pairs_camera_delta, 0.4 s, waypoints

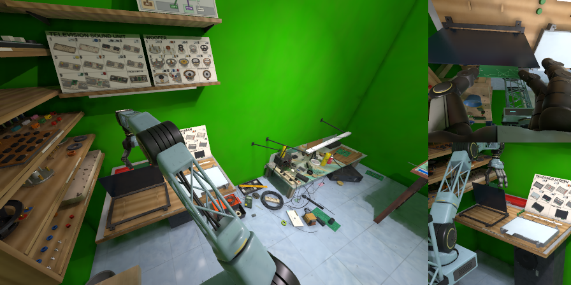R -438 125 854, 12 94 32, 91 -23 33, 83, tips 0 -56 176, 30 94 176, 0 50 178, -30 97 176. Base. Camera 837, 0 -84 -54

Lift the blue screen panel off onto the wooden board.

position x=+59 y=+134 z=-65 rotation rx=+4.8 ry=-1.4 rz=+2.3 grip=-15 thumb thumb_x=+0 thumb_y=+30 thumb_z=-5 index index_x=+0 index_y=+0 index_z=+0 middle middle_x=+0 middle_y=-44 middle_z=-11 ring ring_x=+0 ring_y=+0 ring_z=+0 | base forward=+0 left=+0 turn_left=+0.0
